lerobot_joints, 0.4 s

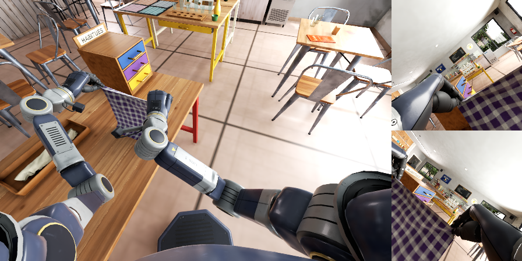R joints -41 30 -17 93 -57 -74 52, 530 93 263, 68 -4 -73, 73 -4 68, 0, tips 15 47 124, 24 54 127, 2 48 126, -12 45 120, -27 49 109. L joints 30 40 3 77 59 -63 -53, 660 350 263, 64 -23 -73, -69 24 -68, 0, tips 10 -47 123, 21 -49 125, 3 -53 127, -11 -44 120, -28 -49 109. Torso joints 590. Base. Head -6 54. Camera 106 -5 661, 58 -6 -81, -10 -100 0
{"right_j1.pos": -40.8, "right_j2.pos": 30.5, "right_j3.pos": -16.8, "right_j4.pos": 93.2, "right_j5.pos": -56.9, "right_j6.pos": -73.9, "right_j7.pos": 52.1, "right_grip.pos": 0, "right_thumb_x.pos": 15.3, "right_thumb_y.pos": 47.2, "right_thumb_z.pos": 124.5, "right_index_x.pos": 23.8, "right_index_y.pos": 53.7, "right_index_z.pos": 126.7, "right_middle_x.pos": 1.9, "right_middle_y.pos": 47.9, "right_middle_z.pos": 126.1, "right_ring_x.pos": -12.1, "right_ring_y.pos": 45.1, "right_ring_z.pos": 120.0, "right_little_x.pos": -27.4, "right_little_y.pos": 48.7, "right_little_z.pos": 109.0, "left_j1.pos": 29.5, "left_j2.pos": 39.9, "left_j3.pos": 3.0, "left_j4.pos": 76.9, "left_j5.pos": 59.0, "left_j6.pos": -62.7, "left_j7.pos": -52.5, "left_grip.pos": 0, "left_thumb_x.pos": 10.4, "left_thumb_y.pos": -46.9, "left_thumb_z.pos": 123.4, "left_index_x.pos": 20.8, "left_index_y.pos": -49.3, "left_index_z.pos": 125.3, "left_middle_x.pos": 2.8, "left_middle_y.pos": -53.0, "left_middle_z.pos": 127.2, "left_ring_x.pos": -11.4, "left_ring_y.pos": -43.8, "left_ring_z.pos": 119.8, "left_little_x.pos": -27.7, "left_little_y.pos": -48.7, "left_little_z.pos": 109.2, "t1.pos": 589.5, "forward.pos": 0.0, "left.pos": 0.0, "turn_left.pos": 0.0, "pan.pos": -5.6, "tilt.pos": 54.4}

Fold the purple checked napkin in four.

{"right_j1.pos": -36.9, "right_j2.pos": 29.0, "right_j3.pos": -14.9, "right_j4.pos": 88.9, "right_j5.pos": -54.2, "right_j6.pos": -67.4, "right_j7.pos": 53.8, "right_grip.pos": 0, "right_thumb_x.pos": 18.5, "right_thumb_y.pos": 76.4, "right_thumb_z.pos": 110.1, "right_index_x.pos": 18.5, "right_index_y.pos": 31.8, "right_index_z.pos": 117.0, "right_middle_x.pos": 4.4, "right_middle_y.pos": 38.5, "right_middle_z.pos": 120.8, "right_ring_x.pos": -12.1, "right_ring_y.pos": 45.2, "right_ring_z.pos": 120.0, "right_little_x.pos": -27.4, "right_little_y.pos": 48.6, "right_little_z.pos": 109.0, "left_j1.pos": 26.2, "left_j2.pos": 40.9, "left_j3.pos": 2.0, "left_j4.pos": 69.3, "left_j5.pos": 57.7, "left_j6.pos": -56.6, "left_j7.pos": -55.6, "left_grip.pos": 0, "left_thumb_x.pos": 18.7, "left_thumb_y.pos": -72.9, "left_thumb_z.pos": 110.3, "left_index_x.pos": 19.4, "left_index_y.pos": -34.3, "left_index_z.pos": 118.8, "left_middle_x.pos": 4.6, "left_middle_y.pos": -41.4, "left_middle_z.pos": 121.2, "left_ring_x.pos": -11.4, "left_ring_y.pos": -43.7, "left_ring_z.pos": 119.9, "left_little_x.pos": -27.6, "left_little_y.pos": -48.7, "left_little_z.pos": 109.2, "t1.pos": 589.5, "forward.pos": 0.0, "left.pos": 0.2, "turn_left.pos": 0.0, "pan.pos": -5.6, "tilt.pos": 54.4}
